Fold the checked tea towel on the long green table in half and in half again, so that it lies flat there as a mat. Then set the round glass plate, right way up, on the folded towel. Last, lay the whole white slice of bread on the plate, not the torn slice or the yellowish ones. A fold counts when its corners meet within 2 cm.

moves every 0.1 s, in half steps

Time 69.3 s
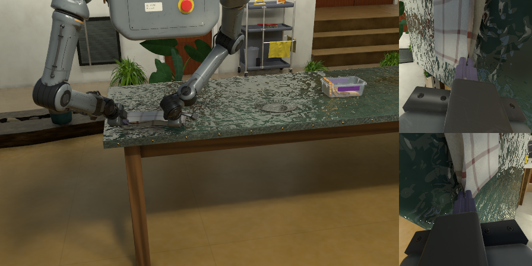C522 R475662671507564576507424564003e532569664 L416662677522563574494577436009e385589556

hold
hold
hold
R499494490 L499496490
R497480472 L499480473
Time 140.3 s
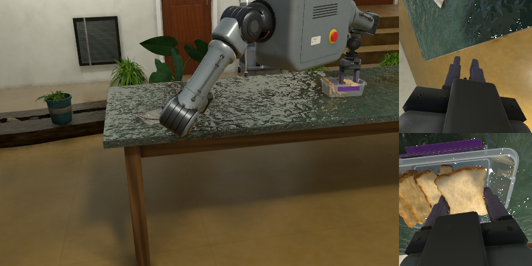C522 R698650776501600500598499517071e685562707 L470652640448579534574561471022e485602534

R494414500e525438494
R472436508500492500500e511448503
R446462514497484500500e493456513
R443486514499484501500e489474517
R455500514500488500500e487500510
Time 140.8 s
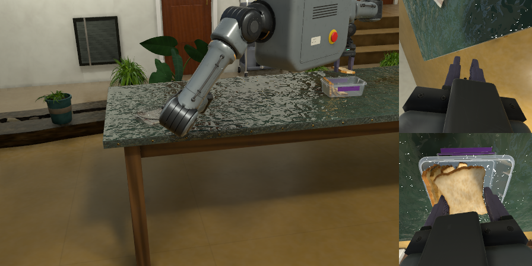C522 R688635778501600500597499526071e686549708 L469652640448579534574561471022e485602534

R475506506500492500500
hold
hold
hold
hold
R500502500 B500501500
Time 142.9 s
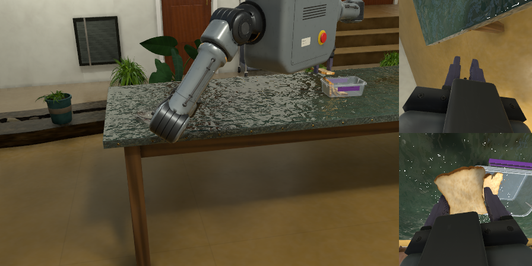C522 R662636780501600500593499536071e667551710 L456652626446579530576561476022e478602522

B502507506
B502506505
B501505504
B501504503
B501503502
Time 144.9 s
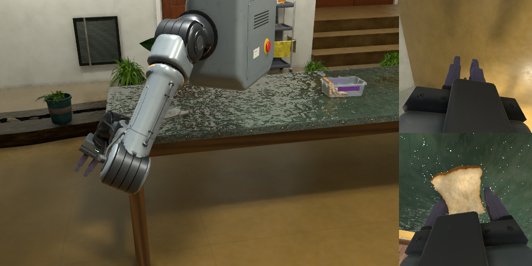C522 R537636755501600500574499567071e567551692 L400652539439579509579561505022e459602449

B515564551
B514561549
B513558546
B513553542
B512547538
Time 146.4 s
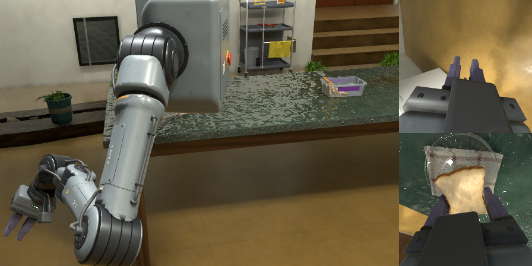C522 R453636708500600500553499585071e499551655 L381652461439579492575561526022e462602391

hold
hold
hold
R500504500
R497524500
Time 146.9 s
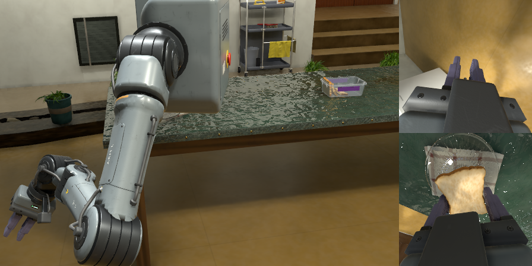C522 R453636708500600500553499585071e499551655 L381652461439579492575561526022e462602391

R496548499e486532497
R493572496e482544493
R492584497e473554490
R493576499
R494558500
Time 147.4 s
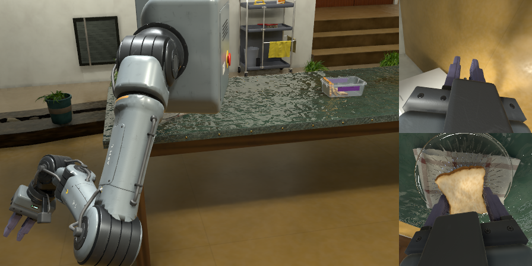C522 R451655707500600500553500585071e493563652 L381652461439579492575561526022e462602391

R497542503
R500532503500500500517
R501518501
R500506500
hold
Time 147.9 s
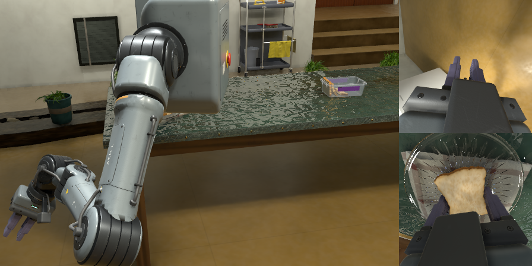C522 R451662707500600500553500585077e489568651 L381652461439579492575561526022e462602391

hold
hold
hold
hold
R500478500
R500454500
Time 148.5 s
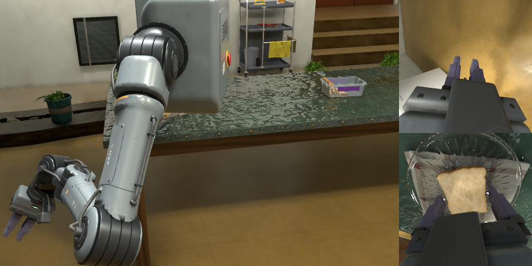C522 R451659707500600500553500585088e490567651 L381652461439579492575561526022e462602391

R501432501
R501420501
R500416500e525436511
R501420499499500501500e524428510
R501434499
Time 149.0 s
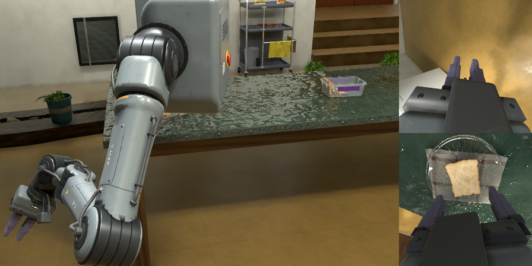C522 R451637707500600500553500585088e497551655 L381652461439579492575561527022e462602391

R501454499
R499476499
hold
hold
hold
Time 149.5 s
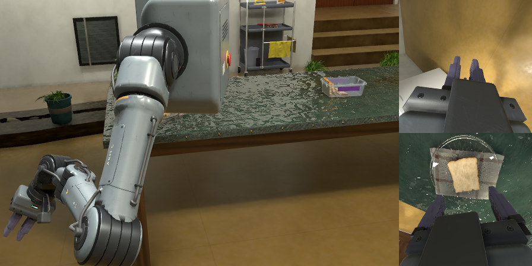C522 R451633707500600500553500585088e498547655 L381652461439579492575561526022e462602391

hold
hold
hold
hold
hold
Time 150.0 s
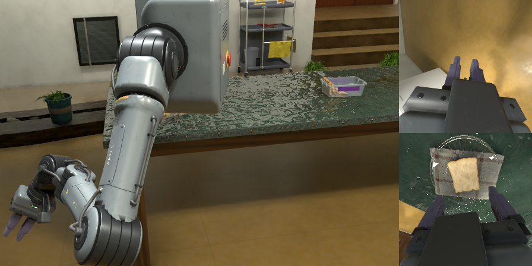C522 R451633707500600500553500585088e498548655 L381652461439579492575561526022e462602391

done
